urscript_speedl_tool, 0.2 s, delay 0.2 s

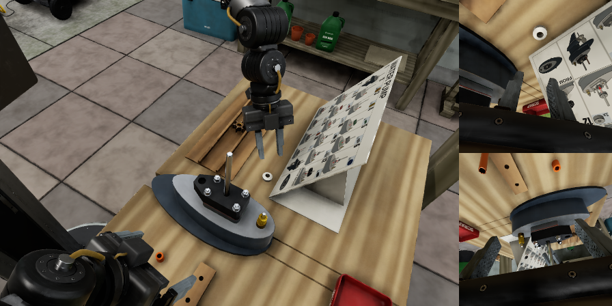R -87 477 160, 35 81 47, -80 0 60, 110. L 130 543 450, 19 90 -40, 98 -14 15, 36. Base. Camera 1468, 4 77 63, 100 -5 0

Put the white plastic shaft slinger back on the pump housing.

speedl(in_tool([0.000, 0.000, 0.000, 0.00, 0.00, 0.00]), a=5) # right
rq_move(1) # right
speedl(in_tool([0.034, 0.009, 0.040, -0.27, -0.23, -0.60]), a=5) # left
rq_move(173) # left
set_base([0.000, 0.000, 0.00])
